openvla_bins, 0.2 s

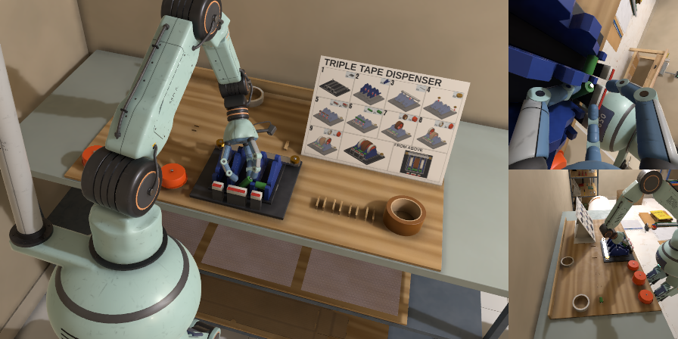R -23 15 1351, 13 99 -7, -31 -2 -95, 44, tips 0 -30 147, 26 15 147, -26 15 147. Base. Camera 1035, 3 -72 -69

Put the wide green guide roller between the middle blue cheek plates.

128 130 129 128 128 128 79 128 128 128 128 128 128 128 128 128 128 128 128
